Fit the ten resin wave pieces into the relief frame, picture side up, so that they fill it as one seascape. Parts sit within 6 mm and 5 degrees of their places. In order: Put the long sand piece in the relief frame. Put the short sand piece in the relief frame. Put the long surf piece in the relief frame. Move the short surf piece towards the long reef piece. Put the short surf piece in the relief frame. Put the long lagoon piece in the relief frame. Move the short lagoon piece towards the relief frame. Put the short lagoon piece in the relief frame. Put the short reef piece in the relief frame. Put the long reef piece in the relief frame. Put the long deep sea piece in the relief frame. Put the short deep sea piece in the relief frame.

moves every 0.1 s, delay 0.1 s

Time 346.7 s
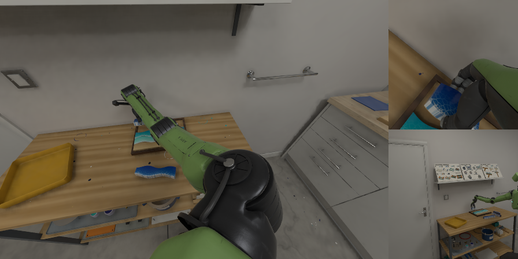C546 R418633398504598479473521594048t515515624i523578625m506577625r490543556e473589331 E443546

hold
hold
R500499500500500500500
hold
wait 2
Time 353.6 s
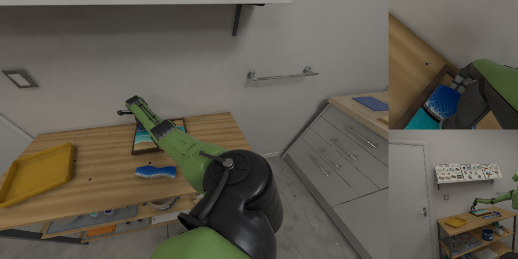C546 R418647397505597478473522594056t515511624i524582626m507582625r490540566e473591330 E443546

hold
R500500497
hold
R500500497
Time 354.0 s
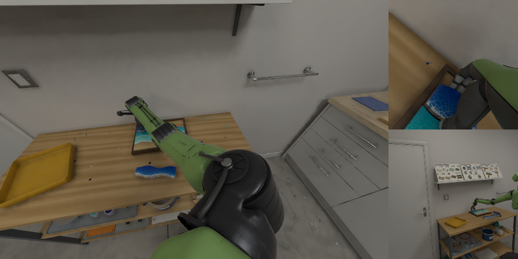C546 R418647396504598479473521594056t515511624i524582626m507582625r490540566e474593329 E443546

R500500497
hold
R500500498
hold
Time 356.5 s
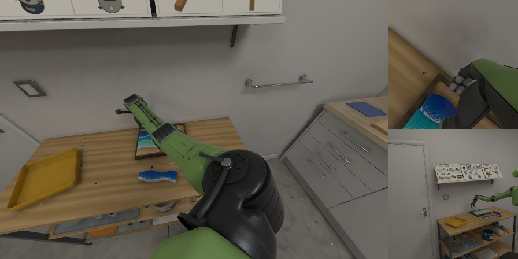C546 R418644395505598479473521594056t515511624i524582626m507582625r490540566e474594329 E443546

hold
hold
hold
B499500503
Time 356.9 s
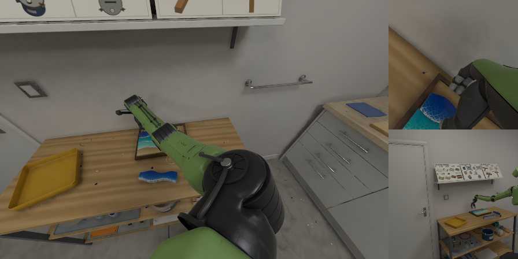C546 R418645395505598479473522594056t515511624i524582626m507582625r490540566e474594329 E443546

B496500514
R500500500 B492500529
R499499499 B488500545
R499499498 B484499557
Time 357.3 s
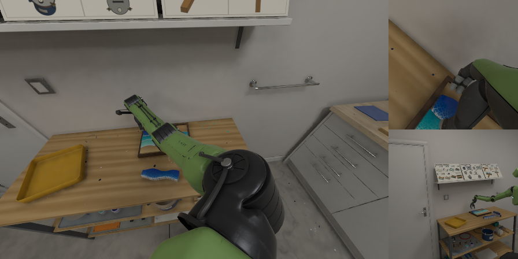C546 R418645395504598479473522594056t515511624i524582626m507582625r490540566e475593330 E443546

R499499498 B481499568
B479499574
R500499499 B478498577
R500500499500499500500 B478498578
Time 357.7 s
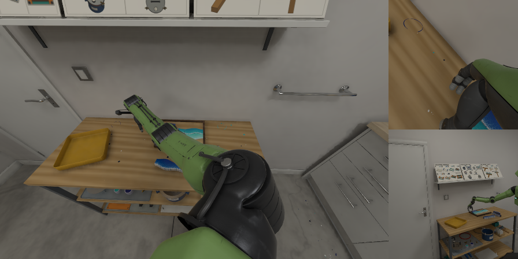C546 R417645395504598479473522594056t515511624i524582626m507582625r490540566e476593331 E443546

B479499574
R500500500500500500500 B481499566
B484499557
R501500501 B487499546
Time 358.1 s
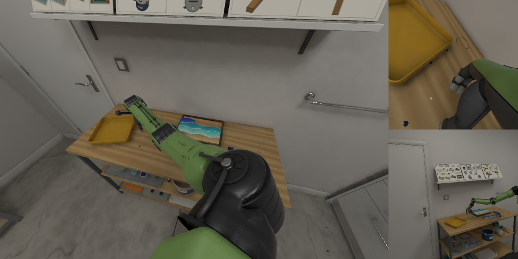C546 R417645395505598479472522594056t515511624i524582626m507582625r490540566e476594330 E443546

B491500530
B496500514
R501500502
hold
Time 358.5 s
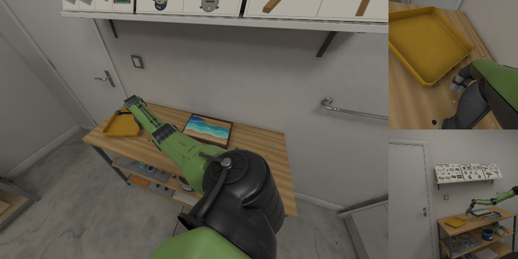C546 R418645395505598479473521594056t515511624i524582626m507582625r490540566e474594329 E443546

hold
hold
hold
R500500500500500500500
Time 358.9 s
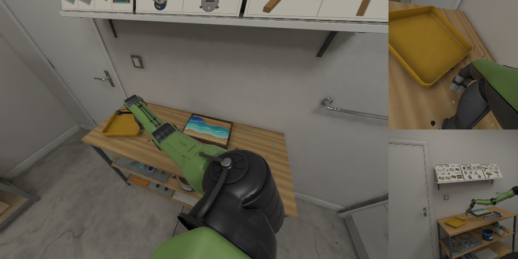C546 R418645395505598479473522594056t515511624i524582626m507582625r490540566e474593329 E443546

hold
R500500500
hold
hold
R505502499500503500500
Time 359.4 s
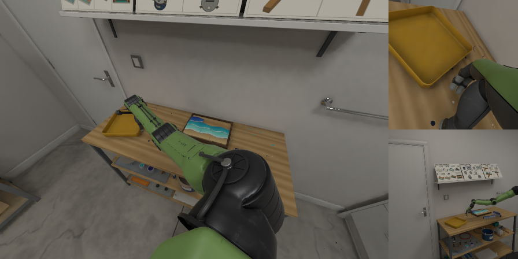C546 R418645395505598479473522594056t515511624i524582626m507582625r490540566e474593329 E443546

R512505498500505500500
R521509496501509500500
R527510494501511500500
R531511493501513500500
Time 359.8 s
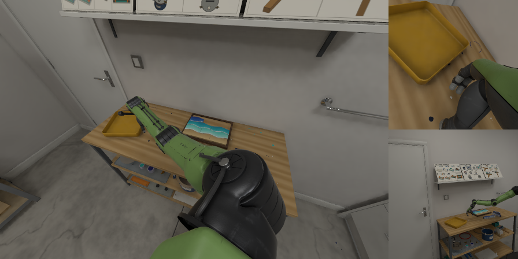C546 R422647395503598479479521596056t515511624i524582626m507582625r490540566e478599328 E443546

R533510492502513500500
R535510490502513500500
R535510487502513500500
R537509485503512499500
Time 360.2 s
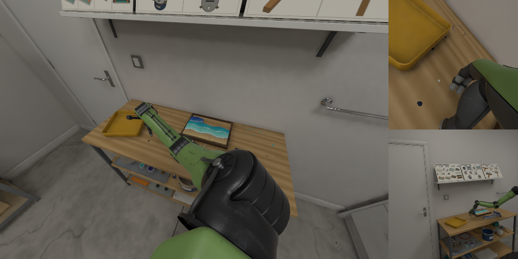C546 R435651391500598482497518598056t515511624i524582626m507582625r490540566e490611325 E443546

R538509483503512499500
R539507481504512499500
R539506479504511499500
R540504477504511499500
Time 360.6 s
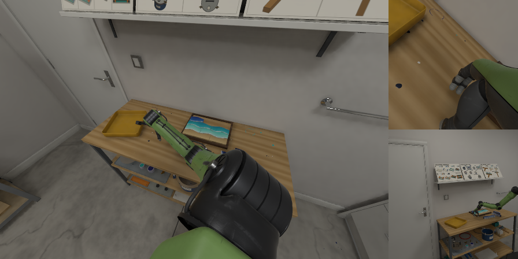C546 R450654385497599487514513598056t515511624i524582626m507582625r490540566e506619321 E443546

R540501477504510499500
R541500475504510498500
R541500474504509498500
R540501472504508498500
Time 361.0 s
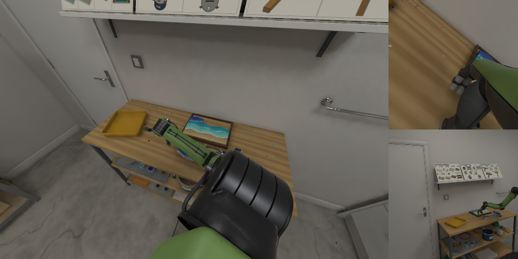C546 R467655376497600494529507596056t515511624i524582626m507582625r490540566e524624317 E443546

R540502472504507498500
R540502471504507497500
R540502471503506497500
R535501473502505497500
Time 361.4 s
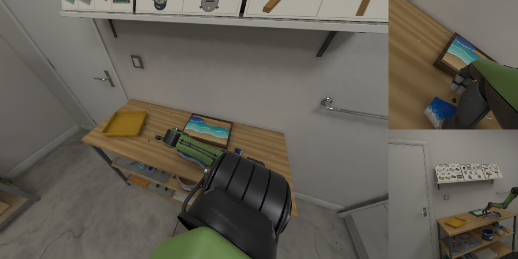C546 R484656364499600501539500592056t515511624i524582626m507582625r490540566e543622313 E443546

R529500476502504497500
R521499482501503498500
R515499488501502498500
R508500494
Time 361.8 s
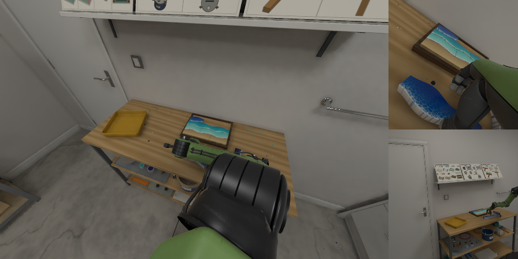C546 R496656355502600504544495590056t515511624i524582626m507582625r490540566e556618310 E443546

hold
hold
hold
hold
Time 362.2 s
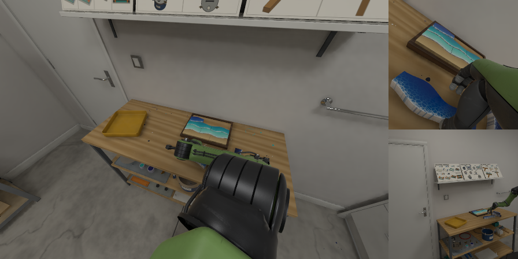C546 R498656353503600504545495589056t515511624i524582626m507582625r490540566e558617310 E443546

hold
hold
R499500500
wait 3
R500502499
R500504500500500501500
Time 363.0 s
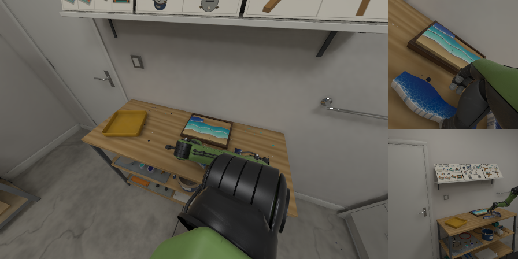C546 R498656353503600504545495589056t515511624i524582626m507582625r490540566e558617310 E443546

R500507500499500501500
R500509500
R501510500
R501510500499500501500
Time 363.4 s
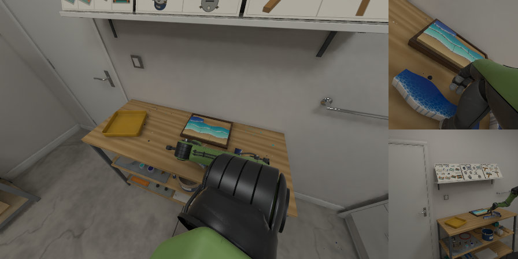C546 R498658353503600503545496589056t515511624i524582626m507582625r490540566e558618309 E443546

R501510500
R500510500499499501500
R500509499
R500508499499500501500
